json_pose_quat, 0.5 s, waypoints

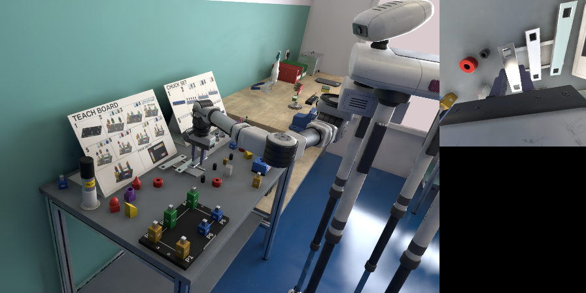R 697 166 942, 1 0 -100, 99 -16 1, 27. Base. Camera 304 1162 1579, 26 -85 -47, -93 -35 12
{"arm": {"position": [0.697, 0.166, 0.942], "rotation": [0.003, 0.761, 0.648, 0.002], "gripper": 0.027}, "base": [0.000, 0.000, 0.000]}

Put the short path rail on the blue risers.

{"arm": {"position": [0.675, 0.200, 0.988], "rotation": [0.003, 0.761, 0.648, 0.001], "gripper": 0.000}}
